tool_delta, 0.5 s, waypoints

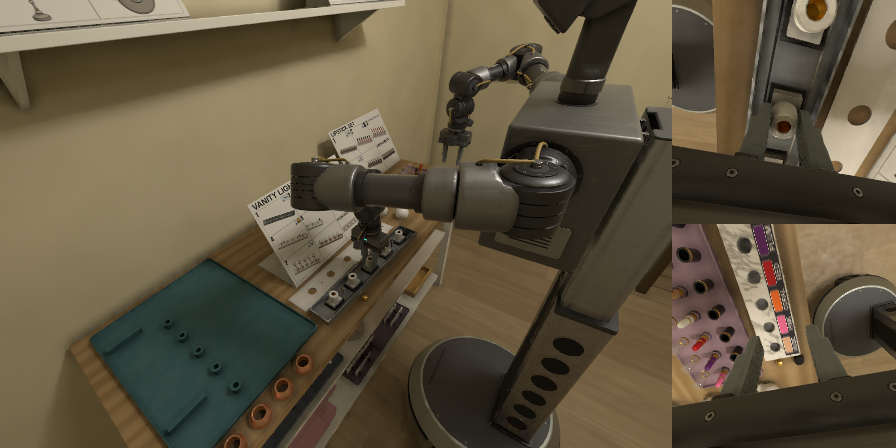R 430 541 1137, 0 100 0, 79 0 -61, 45. L 62 680 723, 0 100 0, -76 0 65, 26. Base. Camera 722, -4 59 81, 100 7 0

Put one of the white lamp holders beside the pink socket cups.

L502500458500500500494 B500500500
